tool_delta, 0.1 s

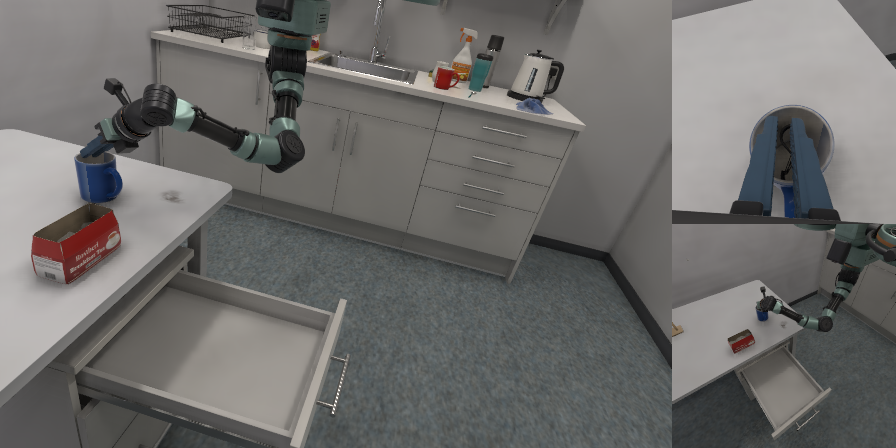R -471 396 879, -72 62 31, 51 17 85, 12. Camera 763, 8 48 87, 99 -17 0

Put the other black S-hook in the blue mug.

R525495479
